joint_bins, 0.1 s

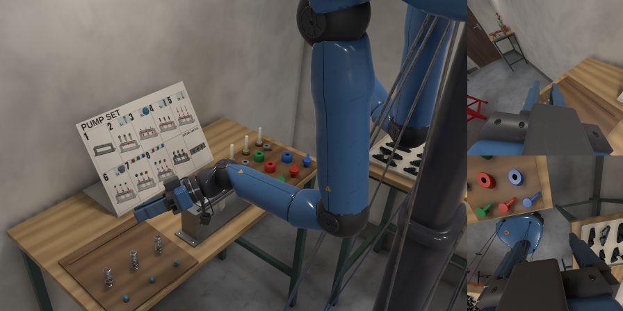R joints 31 -15 122 0 -107 -31, 300 -350 982, 0 0 -100, 0 -100 0, 94. L joints -4 -19 102 -72 -61 64, 416 381 1007, 50 81 -32, 71 -59 -38, 24. Torso joints 845. Base. Camera -261 859 1710, 53 -64 -55, -76 -65 2

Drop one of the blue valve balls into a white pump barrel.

128 128 128 128 128 128 255 132 130 129 140 121 115 65 128 128 128 128
